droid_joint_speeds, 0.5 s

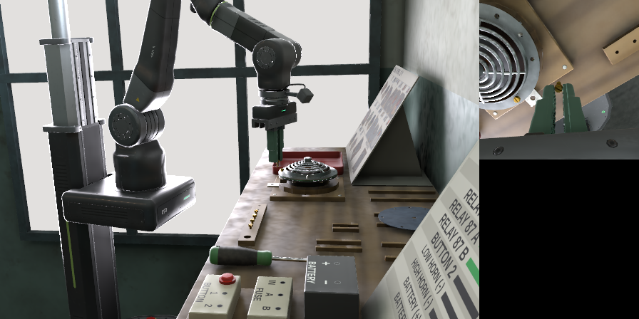R joints 8 30 88 0 62 9, 511 -131 102, 0 1 -100, -30 -96 -1, 8. Torso joints 424. Base. Camera 893 -1253 378, -38 90 -23, 93 38 -4

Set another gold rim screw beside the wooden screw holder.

[0.42, 0.24, -0.13, 0.01, -0.11, -1.34, 1.00, 0.000, 0.000, 0.000, 0.000]
